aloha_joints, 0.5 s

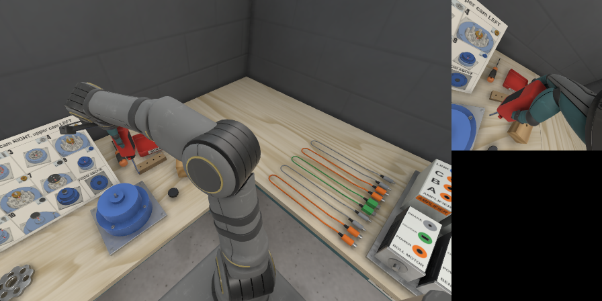R joints 28 13 46 89 -40 58 58, 541 38 265, 0 0 -100, 88 -47 0, 36, tips 15 15 104, 21 63 105, 6 63 105. Torso joints 515. Base. Camera 0 105 669, 52 -47 -71, -67 -75 0
[0.493, 0.228, 0.804, 1.560, -0.707, 1.019, 1.008, 0.44, 0.015, 0.015, 0.104, 0.021, 0.063, 0.105, 0.006, 0.063, 0.105, 0.515, 0.000, 0.000, 0.000]

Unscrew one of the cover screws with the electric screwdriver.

[0.153, 0.434, 0.716, 1.325, -0.930, 1.427, 1.520, 0.26, 0.018, 0.050, 0.091, 0.019, 0.045, 0.100, 0.005, 0.046, 0.099, 0.515, 0.000, 0.000, 0.000]
